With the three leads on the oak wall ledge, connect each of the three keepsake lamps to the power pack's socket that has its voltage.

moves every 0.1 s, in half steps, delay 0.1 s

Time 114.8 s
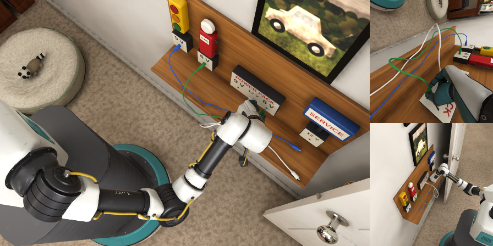C571 R543750340564568536429534562001t515534624i516557626m507544566r490542559l479541553e470731267

R504494509500500500500t501509498i501493498
R503496507
R503496507
R503496505t500510497i502491497r500500499
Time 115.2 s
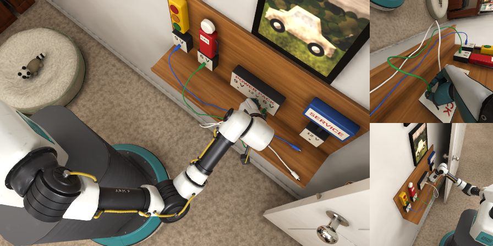C571 R544750342564568536429534562001t516535625i516558626m507545565r490542558l478541553e470731270

Rt500511497i502489496m500500499l500500499
Rt500512496i502487495m500500498r500501498
Rt500513495i502486495l500501499
Rt500515495i502485495
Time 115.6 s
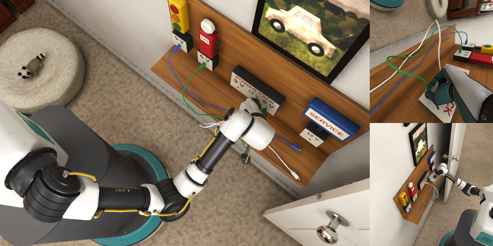C571 R545750342564568536429534562001t516535625i516557626m507545564r490542557l478541552e470730271

R501496504t501522492i504479492
Rt501523491i504477490
R503494507t501523491
R505494507
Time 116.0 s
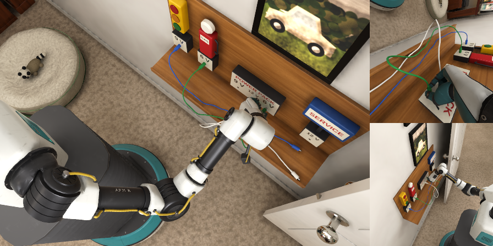C571 R545750342564568536429534562000t516536624i516557626m507545563r490543556l478542551e470730271

R506494510r500500499
R506494510
R506494510t500523491
R506494511
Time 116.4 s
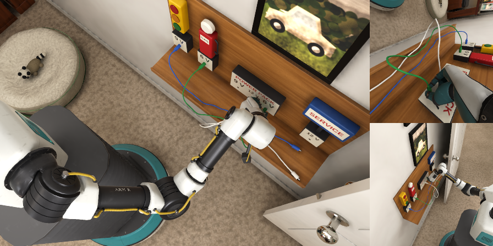C571 R545750342564569535429534562000t516536624i516557626m507545563r490543556l478542551e471730272

R506496510
hold
hold
R503494507
